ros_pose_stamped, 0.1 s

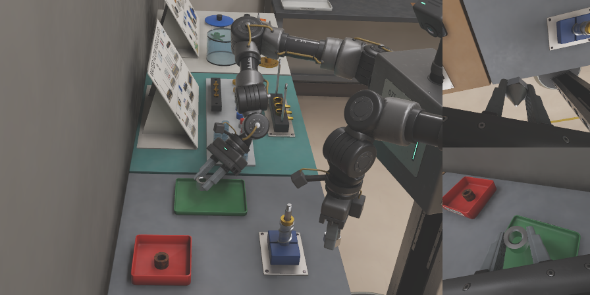R 598 -162 938, 77 25 -59, 31 -95 0, 34. L 451 287 1105, 0 0 -100, -65 -76 0, 30. Camera 949 1050 1900, -26 -79 -56, -96 28 5
right_pose: {position: {x: 0.5976, y: -0.1617, z: 0.9379}, orientation: {x: -0.880, y: -0.142, z: -0.448, w: 0.072}}
right_gripper: {position: 0.0340}
left_pose: {position: {x: 0.4512, y: 0.2868, z: 1.1055}, orientation: {x: -0.938, y: 0.347, z: 0.003, w: 0.001}}
left_gripper: {position: 0.0295}

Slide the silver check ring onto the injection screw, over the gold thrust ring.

right_pose: {position: {x: 0.5803, y: -0.1311, z: 0.9711}, orientation: {x: -0.864, y: -0.217, z: -0.440, w: 0.110}}
right_gripper: {position: 0.0240}
left_pose: {position: {x: 0.4510, y: 0.2867, z: 1.1059}, orientation: {x: -0.938, y: 0.347, z: 0.003, w: 0.001}}
left_gripper: {position: 0.0000}
